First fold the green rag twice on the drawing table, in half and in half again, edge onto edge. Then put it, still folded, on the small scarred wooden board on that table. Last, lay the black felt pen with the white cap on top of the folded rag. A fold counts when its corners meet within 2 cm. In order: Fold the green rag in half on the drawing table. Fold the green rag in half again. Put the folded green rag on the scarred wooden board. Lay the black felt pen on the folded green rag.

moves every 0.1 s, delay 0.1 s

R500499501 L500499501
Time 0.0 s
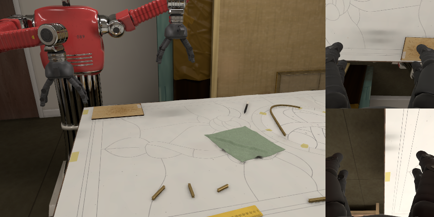C523 R409579450500600500598500521126t518426647i518574647m482574647r482426647e330529471 L515550498500600500402500479126t518574647i518426647m482426647r482574647e518486580

hold
L502498501
L506498502499501500500
L510498503498502499500
R500498501 L513498504497502499500
L517498504497503499500e502505509
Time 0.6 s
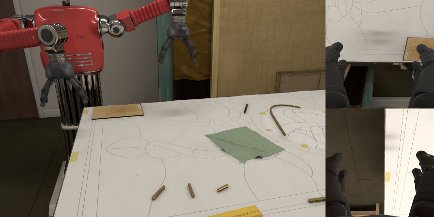C523 R409579450500600500598500521126t518426647i518574647m482574647r482426647e330529471 L519549499501600497402500481126t518574647i518426647m482426647r482574647e519488582

L521499505497504499500e502505510
L524499506496505498500e503508511
L526501507496505498500e504513512
L527503507496506497500e504515512
L529505508496507497500e504517513
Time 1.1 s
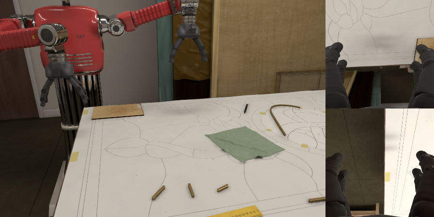C523 R409579450500600500598500521126t518426647i518574647m482574647r482426647e330529471 L532551502503599490400502491126t518574647i518426647m482426647r482574647e521494589

L530506509496508497500e504518512
L531509509496509497500e504521512
L530512508496510497500e504523509
L528515507497511496500e503523508
L527518506498512496500e503526505
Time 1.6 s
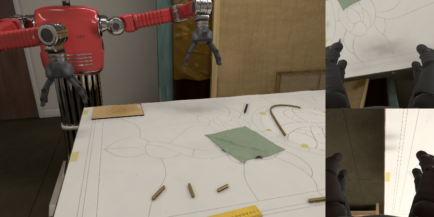C523 R409579450500600500598500521126t518426647i518574647m482574647r482426647e330529471 L547556505505598483400507506126t518574647i518426647m482426647r482574647e522503594

L524520503498513496500e503529502
L522522500498515495500e503529499
Re500501500 L519524497499516495500e502529495
L515525493500517495500e501529491
L512525488500519494500e500529488
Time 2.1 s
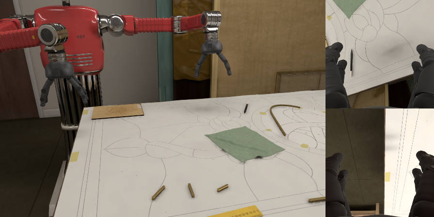C523 R409579450500600500598500521126t518426647i518574647m482574647r482426647e330529471 L560570504508597478408516536126t518574647i518426647m482426647r482574647e524522593

L508525485500520494500e500525484
L505522481500520493500e499523482
L502520476501521492500e498521478
L500518472502522492500e497519474
L498513470502522491500e496516473
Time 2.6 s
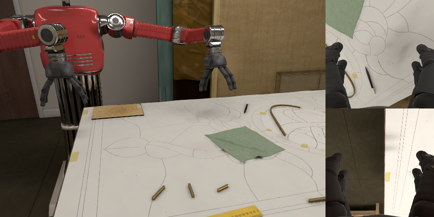C523 R409579450500600500598500521126t518426647i518574647m482574647r482426647e330530471 L562582494510596476429524566126t518574647i518426647m482426647r482574647e523533584

L495510468502523491500e495514471
L493506466502524490500e495509470
L492503465503523489500e494507469
L492501466504522489500e493504470
L492499468506521489500e492501468
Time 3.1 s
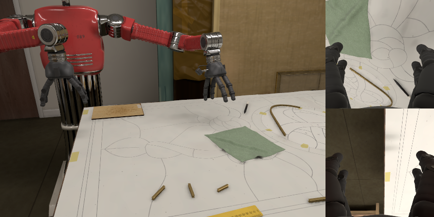C523 R409579450500600500598500521126t518426647i518574647m482574647r482426647e330529471 L560586475517595475468529590126t518574647i518426647m482426647r482574647e521539568

L493497470507520488500e491500468
L492494471507519488500e491497469
L493491474507517489500e491495472
L494488476507516489500e491493474
L494487478506514490500e491493476
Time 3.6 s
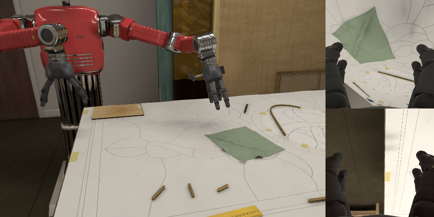C523 R409579450500600500598500521126t518426647i518574647m482574647r482426647e330530471 L556583458530593481511517598126t518574647i518426647m482426647r482574647e515537548

L495485480506512490500e491492479
L495485483505511491500
L496486486505509492500
L497487489504507493500
L497488491503506495500
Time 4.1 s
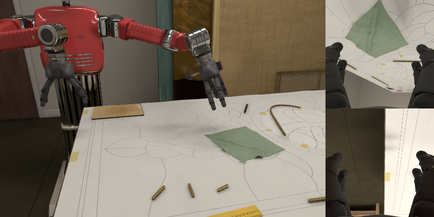C523 R409579450500600500598500521126t518426647i518574647m482574647r482426647e330530471 L555577449540590483531504595126t518574647i518426647m482426647r482574647e511534540

L498491494502504496500
L499494497501503497500
L500497499
L500498501500500500500
hold
hold
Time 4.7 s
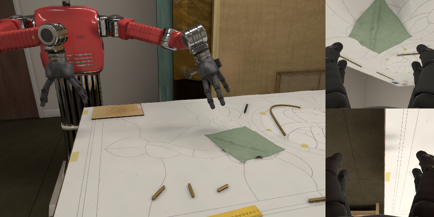C523 R409579450500600500598500521126t518426647i518574647m482574647r482426647e330530471 L554574447544588483536500593126t518574647i518426647m482426647r482574647e510533536

hold
hold
L500498501
L500497501
hold
L499498502
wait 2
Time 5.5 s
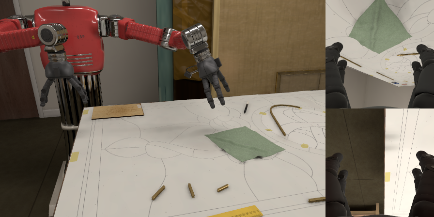C523 R409579450500600500598500521126t518426647i518574647m482574647r482426647e330530471 L554574447544588483536500593126t518574647i518426647m482426647r482574647e510532536

R500500501 L500500500
R500506501e502518501 L500506500e498513498
R500515501e504536501 L500515501e497528497
R500523500e504544501 L500523501e497536496
R500523499500500500500e504540501 L500523499500500500500e497534496
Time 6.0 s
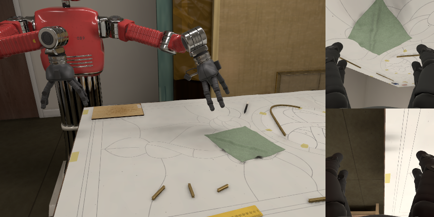C523 R409584450500600500598500521126t518426647i518574647m482574647r482426647e331542471 L554579447544588483536500593126t518574647i518426647m482426647r482574647e509542536

R499520501e503536500 L499520501e498531497
R500516502e504532500 L499516502e499529498
R500512502e504530499 L500511501e499527497
Re505524499 Le499522496
hold
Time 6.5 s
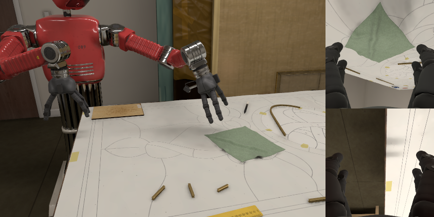C523 R409594450500600501598500521126t518426647i518574647m482574647r482426647e333559471 L554590447543589483536500593126t518574647i518426647m482426647r482574647e508558534

L499495501
hold
hold
R496500499499494499500t500501500i500499500m500499500r500501500e491497498 L504505499t500499500i500501500m500501500r500499500
R491498499497486497500t500504500i500496500m500496500r500504500e480491495 L508508498t500495500i500505500m500505500r500495500
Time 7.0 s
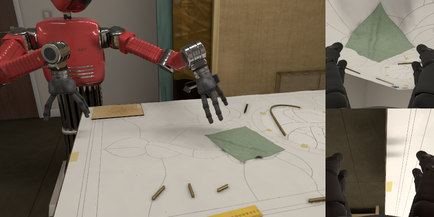C523 R409594450500600500598500522126t518426647i518574647m482574647r482426647e332559471 L554589447544588483536500593126t518574647i518426647m482426647r482574647e508558533

R486497498497480495500t500508500i500492500m500492500r500508500e470484493 L510510497t500492500i500508500m500508500r500492500
R483499497497475495500t500510500i500491500m500491500r500509500e468489495 L510510496t500490500i500510500m500510500r500490500
R481499496496471494500t500510500i500490500m500490500r500510500e466498498 L510511496t500490500i500510500m500510500r500490500
R479499496495468493500t500508500i500490500m500490500r500510500 L510511496499499500500t500492500i500510500m500510500r500490500
R478498496495467493500t500506500i500489500m500489500r500511500 L511510497t500494500i500510500m500510500r500490500
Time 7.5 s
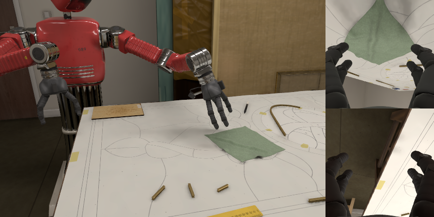C523 R401594448511599496578494562106t518439647i518561647m482561647r482439647e315555469 L560595445543589484536500593105t518560647i518439647m482439647r482561647e506557530

R478498496495466493500t500505500i500489500m500489500r500511500 L511510496t500495500i500511500m500511500r500489500
R478498496495466493500t500506500i500489500m500489500r500511500 L509511496500500499500t500494500i500504500m500504500r500496500
R479499496496468494500t500507500i500489500m500489500r500511500 L507510497t500493500i500504500m500504500r500496500
R479499496496468494500t500508500i500489500m500489500r500511500 L506510499t500502500i500504500m500504500r500496500
R481499496496470494500t500508500i500489500m500489500r500511500 L504509500t500494500i500518499m500518499r500482499
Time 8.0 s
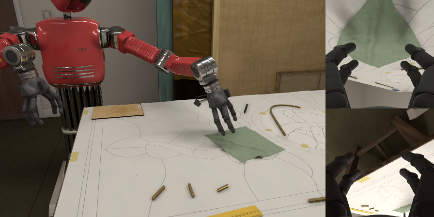C523 R390593445525597498532494595082t518448647i518546647m482546647r482454647e300557471 L565601443544588484535500594087t518552647i518449647m482449647r482551647e503556526

R484498497496475495500t500508500i500489500m500489500r500511500 L502510500t500501500i500501500m500501500r500499500
R487498497496480495500t500508500i500489500m500489500r500511500 L501510500t500497500
R491499498498486497500t500508500i500488500m500488500r500512500 L500509501t500498500i500493500m500493500r500507500
R494499500499490498500t500509500i500494500m500494500r500506500 L499508501
R497498500t500510499i500494499m500494499r500506499 Li500499500m500499500r500501500
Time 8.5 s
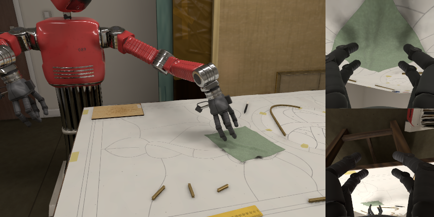C523 R382593443533594505487500599050t518462647i518528647m482528647r482472647e290558474 L566608442544588484535500594080t518549647i518453647m482453647r482547647e501558525

Rt500511500
Rt500501499 L500498501
Rt500506498i500488497m500488497r500512497
R500499501t500502500i500499500m500499500r500501500
Rt500503501
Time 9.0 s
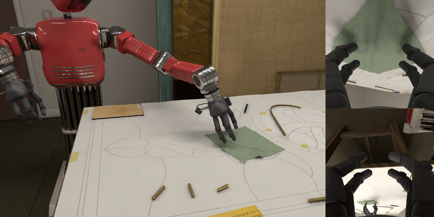C523 R382593443534594505485500599030t518473645i518519645m482519645r482481645e290558474 L566609442544588484535500594080t518548647i518452647m482452647r482548647e501558525

R500498502t500503501
Rt500505498i500493498m500493498r500507498
Rt500501500i500501501m500501501r500499501
Rt500500501i500502501m500502501r500498501
Rt500499501
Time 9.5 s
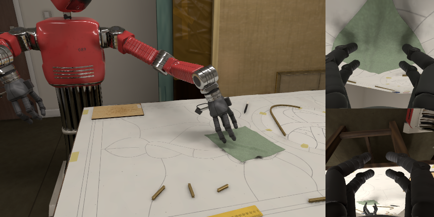C523 R382593443534594505485500599027t518477646i518520646m482520646r482480646e290558474 L566609442544588484535500594080t518548647i518452647m482452647r482548647e501558525

hold
L500500501
L500502500
L500504500
L500504501
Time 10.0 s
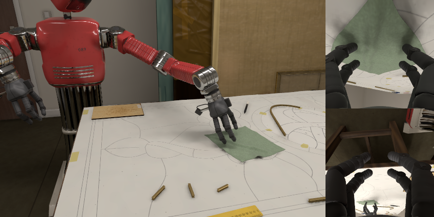C523 R382593443534594505485500599030t518477646i518522647m482522647r482478647e290558474 L566610442544588484535500594080t518548647i518452647m482452647r482548647e501558525

L500504501
L499504501
L500498501
Li500499500
hold
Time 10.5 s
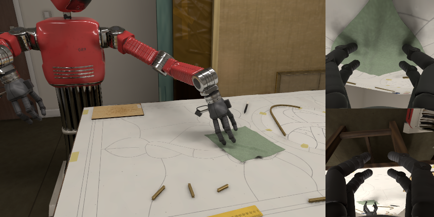C523 R382593443534594505485500599030t518477646i518522647m482522647r482478647e290558474 L566611442544588483535500594080t518548647i518452647m482452647r482548647e501559524

hold
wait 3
L499500501
L497501501
L491502502
L482502504500501500500
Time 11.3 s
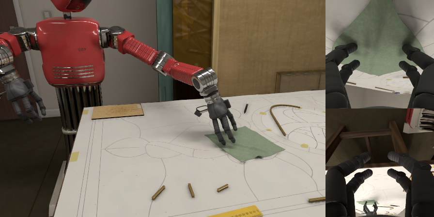C523 R382593443534594505485500599030t518477646i518522647m482522647r482478647e290558474 L564611442544588483535500594080t518548647i518452646m482452647r482548647e501560526

L473502507501502500500
L466502508501502501500
L464502508501502501500
L463502508501503500500
L463502507501503500500t500501500
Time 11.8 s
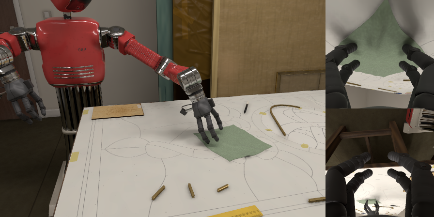C523 R382593443534594505485500599030t518477646i518522647m482522647r482478647e290558474 L548611445544588481539500592080t518548647i518452646m482452647r482548647e505569536

L462502508501503500500
L462502508
L462503508501502501500
L463503507501503501500t500499499i500500501
L463502508501503500500
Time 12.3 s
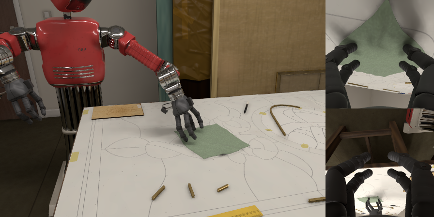C523 R382593443534594505485500599030t518477646i518522647m482522647r482478647e290558474 L530611448543588479542501591081t518549647i518452646m482452647r482548647e506573541

L463502508501503500500
L462503508501503500500
L462503508502503500500
L462502508502503500500
L462503508t500500501
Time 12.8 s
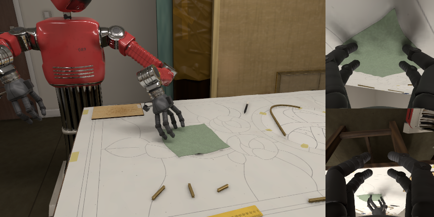C523 R382593443534594505485500599030t518477646i518522647m482522647r482478647e290558474 L510611452542588477547501588079t518548646i518453647m482452647r482548647e505577543

L462503508501503500500i500499500
L462503508502503500500
L462502508502503500500
L463502508501503500500t501500500
L463503508501503500500i500498500
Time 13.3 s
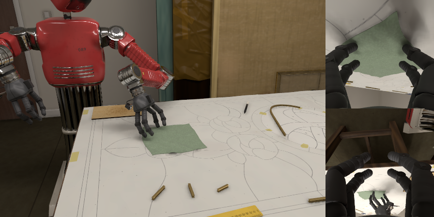C523 R382593443534594505485500599030t518477646i518522647m482522647r482478647e290558474 L489611455541588475551501586080t518548647i518452647m482452647r482548647e500582541

L462502508501503500500
L462502508501503500500
L462502508501502500500
L462502508501502500500
L462502508501503500500
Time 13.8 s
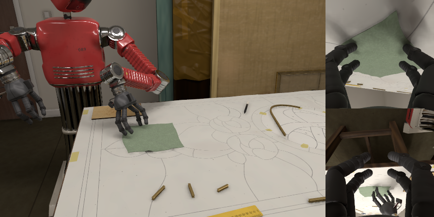C523 R382593443534594505485500599030t518477646i518522647m482522647r482478647e290558474 L471611459540588474554501584081t518549647i518452646m482452647r482548647e494586537

L463502508501503500500
L462502508501503500500
L463502508501503500500t500499500
L462502509501503500500
L465502508t500498500i500499501
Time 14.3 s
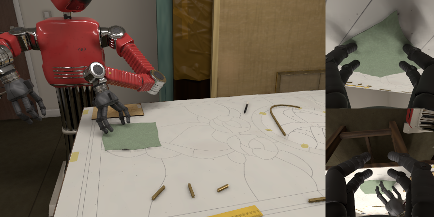C523 R382593443534594505485500599030t518477646i518522647m482522647r482478647e290558474 L451611462538588472559501581081t518548647i518452646m482452647r482548647e490584529

L470501507501502500500t500499499
L478502506t500499499
L488502504
Lt500501501
L499502501502501500500t500501501i500499500
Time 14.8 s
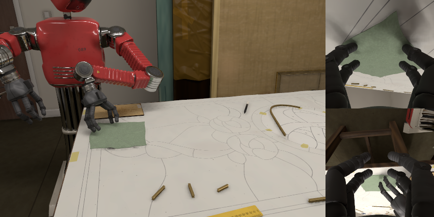C523 R382593443534594505485500599030t518477646i518522647m482522647r482478647e290558474 L440611464538588471560501580079t518547646i518452647m482452647r482548647e487577521

hold
hold
R511500506 L500489502501500500500t500497500i500502500m500502500r500498500e507480492
R523502512 L502478503501499501500t500494500i500506500m500506500r500494500e513466489
R534504517500501500500 L512476504502494507500t500491500i500510500m500509500r500491500e519467498
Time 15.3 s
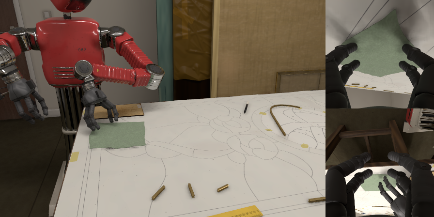C523 R387594446534594505485500599030t518477646i518522647m482523647r482478647e293559473 L440607464537589472560501580076t518545647i518454647m482454647r482546647e490570519

R542505521 L519483507505488515500t500490500i500511500m500511500r500489500e527473511
R549506524500501500500 L527490509507483520500t500490500i500511500m500511500r500489500e535473523
R553506525 L531495510507480523500t500489500i500512500m500512500r500488500e537478532
R553507526499501500500 L533497512507479524500t500489500i500512500m500512500r500488500e534490539
R553507526499502500500 L532497512507479524500t500495499i500506499m500507499r500493499
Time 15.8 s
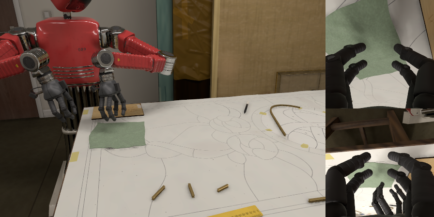C523 R413598458533594505487500599030t518477646i518523647m482523647r482477647e315561470 L454603470508599489530508595042t518529647i518471647m482471647r482529647e507558532

R551506525 L530498511507480523500t500485496i500520494m500521494r500479494
R549506525500501499500 L528498510507482521500t500497500i500502500m500502500r500498500
R541505521500501499500 L524498509506485518500t500498500i500503500m500503500r500497500
R532503516 L519498507504488514500t500504502i500495503m500494503r500506503
R523502512 L514499506503491511500m500497501r500503501
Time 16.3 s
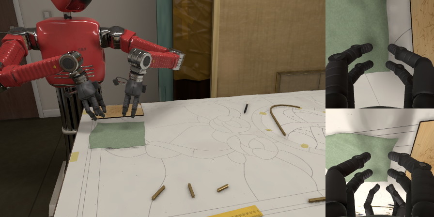C523 R435601469534594504489500599030t518477646i518523647m482523647r482477647e334563472 L466602474476597497499502600026t518522646i518480645m482480646r482520646e515558547

R517501509 L511499505502493508500i500498501
R509500505 L506499503501496504500
hold
R499499501
hold
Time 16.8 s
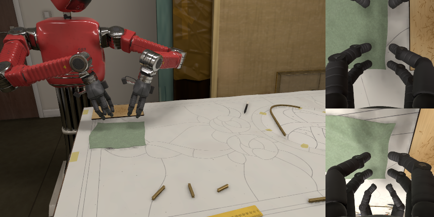C523 R442602472534594504489500599030t518477646i518523647m482523647r482477647e341563474 L469602476466594497490499599030t518523647i518477647m482477647r482523647e518558554

R499500501 L500500501
R497509502 L500509500
R495519503 L500519500500499500500
R494521504 L500521499500498501500
R495517504500499500500 L501517499
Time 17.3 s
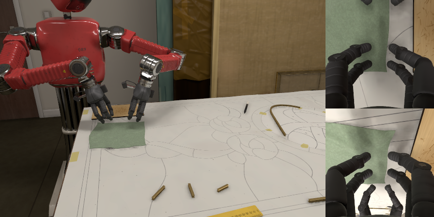C523 R440608473534594504489500599030t518477646i518523647m482523647r482477647e340565475 L469608475466594497489499599030t518523647i518477647m482477647r482523647e517559554

R497509502 L500509500499499500500
hold
L500499501
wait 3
Rt500503500i500497500m500496500r500504500 Lt500496500i500504500m500503500r500497500
Rt500505500i500495500m500495500r500505500 Lt500495500i500505500m500504500r500495500
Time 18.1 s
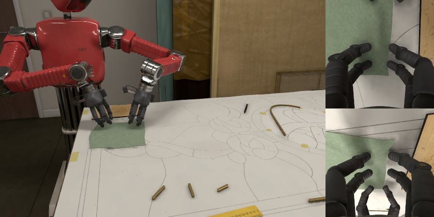C523 R439612473534594504488500599030t518477646i518523647m482523647r482477647e338568475 L470612475466594496488500599030t518523647i518477647m482477646r482523646e517561555

Rm500495500r500505500 Lt500495500i500505500m500505500
Rt500505500i500495500m500495500r500505500 Lt500495500i500505500m500505500r500495500
Rt500505500i500495500m500495500r500505500 Lt500495500i500505500m500505500r500495500
Rt500505500i500495500m500495500r500505500 Lt500495500i500505500m500505500r500495500
Rt500505500i500495500m500495500r500505500 Lt500495500i500506500m500505500r500495500
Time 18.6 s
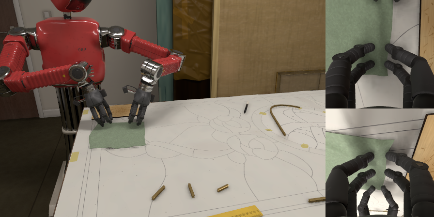C523 R439612474534594504488500599016t518485646i518517647m482515647r482485647e338568475 L470612475466594496488500599014t518515647i518485647m482484646r482516647e517561555

R500501501t500505500i500495500m500495500r500505500 Lt500495500i500506500m500505500r500495500
R501502501t500505500i500495500m500495500r500505500 Lt500495500i500506500m500505500r500495500
Rt500505500i500495500m500494500r500506500 Lt500495500i500506500m500505500r500495500
R501503500t500505500i500495500m500494500r500506500 L499500500t500495500i500506500m500505500r500495500
Rt500505500i500495500m500494500r500506500 L499501500t500495500i500506500m500505500r500495500
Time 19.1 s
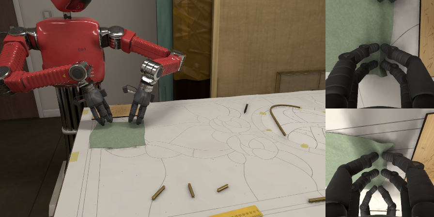C523 R439612474534594504488500599003t518492647i518511647m482508647r482493647e338568475 L470612475466594496488500599000t518507647i518493647m482491647r482509647e517561555

Rt500505500i500495500m500494499r500507499 L499502501t500494499i500507499m500505500r500495500
Rt500506500i500494500m500493499 L499503501t500494499m500506500r500494500
Rt500506499i500493499 Lm500507499r500493499
Rt500504498i500495498m500493497r500507497 Lt500494497i500510496m500507497r500493497
Rt500509496i500489495m500488494r500513494 Lt500490495i500516493m500513494r500487494
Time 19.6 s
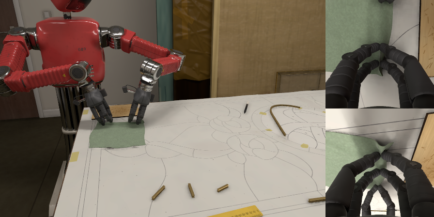C523 R439611473534594504488500599000t518495648i518511647m482505648r482494648e338568475 L470611475467594496488500599000t518505648i518494649m482492647r482508647e517561555

Rt500512494i500484493m500483491r500518491 Lt500487493i500521490m500517491r500483491
Rt500513494i500482493m500481491r500520491 L499503500t500487494m500517492
Lt500487494r500483492
hold
hold
hold
hold
hold
hold
hold
hold
hold
hold
hold
hold
hold
hold
hold
hold
hold
hold
hold
hold
hold
R500505501
hold
R500504501
hold
hold
hold
hold
R501505501
hold
R500504501
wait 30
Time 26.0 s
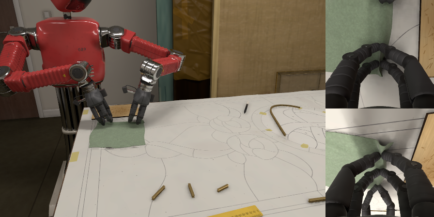C523 R439611473534594504488500599000t518495648i518511647m482506648r482495649e338568475 L470611475466594496488500599000t518505648i518494649m482493647r482508647e517561555

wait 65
R501502500 L500500499
R501489494500500500500 L500487493
R502474485499501500500i500482492 L501472485
R503466476497501499500t500511495i500485494m500483492r500517492 L502465476
R503468471496502499500t500509496i500489495m500487494r500512494 L502467469
R504478464495502499500t500508497i500490496m500489495r500511495 L502478462500501500500
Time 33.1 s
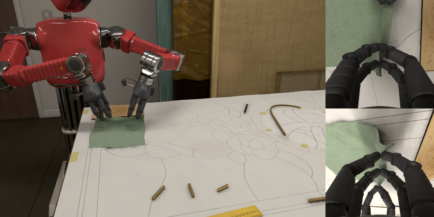C523 R440600464534594500490504599000t518495648i518510648m482506649r482495649e340560473 L470599465466594496488500599000t518505648i518494649m482493647r482508647e514559544

R505488458494502499500 L503488457
R505502458494503499500 L502502457
R504513463495503499500i500489496m500488495r500512495 L502514462
R504520469496502499500t500509496i500487495m500486494r500514494 L502521468
R503523475496502500500t500510495i500486494m500485493r500515493 L502523474499500500500
